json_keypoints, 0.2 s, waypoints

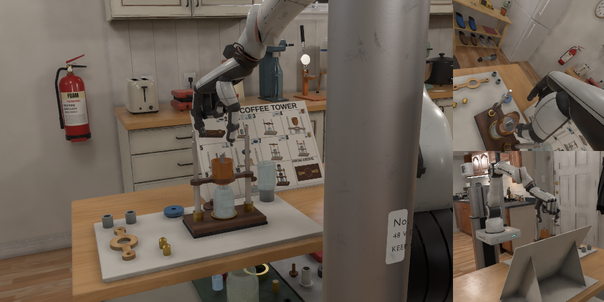R 728 5 252, 2 2 -100, 85 53 3, 46, tips 21 19 177, 22 110 178, 9 63 100, -14 57 90, -31 57 81. Camera -254 313 466, 92 -31 -25, -33 -94 -4
{"arm": {"points": [725.8, 2.2, 371.6, 699.7, -12.7, 250.8, 755.9, 22.3, 252.5], "thumb": [21.4, 18.8, 176.7], "index": [21.7, 110.0, 177.8], "middle": [9.2, 62.7, 99.5], "ring": [-14.0, 56.9, 90.2], "little": [-31.1, 56.7, 80.8]}}

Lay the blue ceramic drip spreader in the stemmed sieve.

{"arm": {"points": [741.4, 5.2, 369.4, 708.9, -8.2, 248.5, 779.3, 21.0, 250.4], "thumb": [21.4, 12.9, 176.7], "index": [21.8, 117.8, 178.0], "middle": [8.3, 61.5, 104.8], "ring": [-14.0, 56.9, 93.1], "little": [-30.3, 56.4, 82.1]}}
